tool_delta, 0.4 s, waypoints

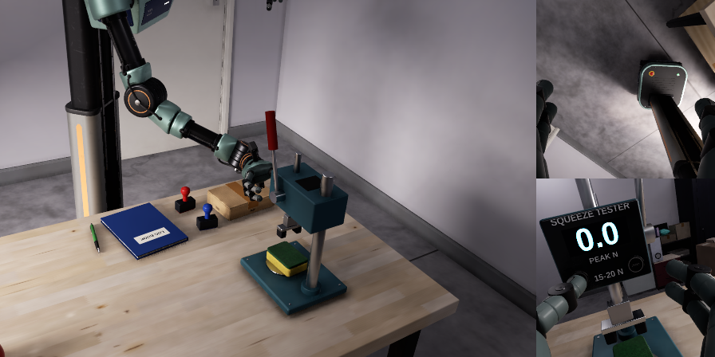R 74 699 1204, 36 -13 -92, -91 18 -38, 74, tips 0 -46 145, 12 45 147, -12 46 147. L 55 434 2050, 0 100 0, -21 0 -98, 126, tips 0 75 145, 12 -74 147, -12 -74 147. Camera 920, 4 49 87, 100 -8 0

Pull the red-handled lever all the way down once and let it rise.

R512511473511508501478t500511500i500489500m500489500 L501501500500500500500
